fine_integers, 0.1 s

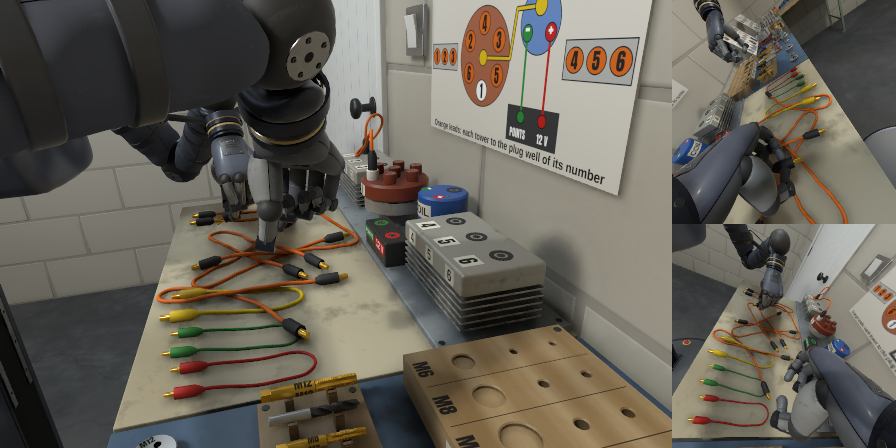R 390 -309 144, -16 6 -98, 34 94 0, 11, tips 17 28 106, 17 66 108, 6 43 74, -10 40 66, -21 39 59. L 337 17 57, -4 -1 -100, -23 97 0, 2, tips 18 -34 107, 18 -59 109, 6 -45 62, -10 -42 56, -22 -42 51. Base. Camera 372 -721 321, 18 91 -37, 98 -21 -6
39022,-30868,14384,-5135,-29249,-468,1134,1713,2833,10596,1729,6602,10810,608,4332,7381,-987,4049,6640,-2094,3869,5944,33718,1705,5651,3550,-30790,19,230,1762,-3432,10684,1845,-5851,10855,632,-4474,6249,-1001,-4227,5602,-2157,-4191,5074,0,0,0

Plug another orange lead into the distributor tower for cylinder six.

39037,-30884,14366,-5136,-29249,-469,1156,1720,2814,10598,1704,6607,10811,605,4334,7375,-993,4059,6658,-2063,3868,5941,35913,1510,8288,5947,-32188,-542,0,2060,-5725,9091,2326,-3618,9221,632,-4476,6240,-1050,-4180,5652,-2098,-4152,5104,-2,0,2
